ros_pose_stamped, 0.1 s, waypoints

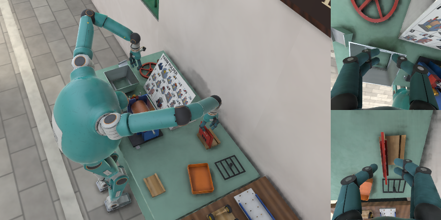R 578 -295 145, 0 0 -100, 100 -1 0, 36, tips 0 -27 145, 12 26 146, -12 26 146. L 403 342 169, 0 0 -100, 19 -98 0, 26, tips 0 22 145, 12 -21 146, -12 -22 147. Base. Camera -180 -1081 1581, 32 55 -77, 89 -46 4
right_pose: {position: {x: 0.5778, y: -0.2950, z: 0.1452}, orientation: {x: 0.712, y: 0.702, z: -0.001, w: 0.001}}
right_gripper: {position: 0.0361}
right_thumb: {thumb_x: 0.0000, thumb_y: -0.0273, thumb_z: 0.1454}
right_index: {index_x: 0.0115, index_y: 0.0259, index_z: 0.1462}
right_middle: {middle_x: -0.0115, middle_y: 0.0259, middle_z: 0.1464}
left_pose: {position: {x: 0.4032, y: 0.3420, z: 0.1685}, orientation: {x: 0.995, y: 0.096, z: 0.001, w: 0.001}}
left_gripper: {position: 0.0264}
left_thumb: {thumb_x: 0.0000, thumb_y: 0.0221, thumb_z: 0.1453}
left_index: {index_x: 0.0115, index_y: -0.0214, index_z: 0.1461}
left_middle: {middle_x: -0.0115, middle_y: -0.0216, middle_z: 0.1469}
base: {forward: 0.0000, left: 0.0000, turn_left: 0.000}

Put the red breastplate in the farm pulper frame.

right_pose: {position: {x: 0.5776, y: -0.2952, z: 0.1395}, orientation: {x: 0.709, y: 0.705, z: 0.001, w: 0.002}}
right_gripper: {position: 0.0363}
right_thumb: {thumb_x: 0.0000, thumb_y: -0.0274, thumb_z: 0.1454}
right_index: {index_x: 0.0115, index_y: 0.0260, index_z: 0.1461}
right_middle: {middle_x: -0.0115, middle_y: 0.0260, middle_z: 0.1464}
left_pose: {position: {x: 0.4024, y: 0.3414, z: 0.1691}, orientation: {x: 0.995, y: 0.095, z: -0.002, w: 0.005}}
left_gripper: {position: 0.0269}
left_thumb: {thumb_x: 0.0000, thumb_y: 0.0226, thumb_z: 0.1461}
left_index: {index_x: 0.0115, index_y: -0.0216, index_z: 0.1461}
left_middle: {middle_x: -0.0115, middle_y: -0.0221, middle_z: 0.1466}
base: {forward: 0.0001, left: -0.0004, turn_left: 0.000}
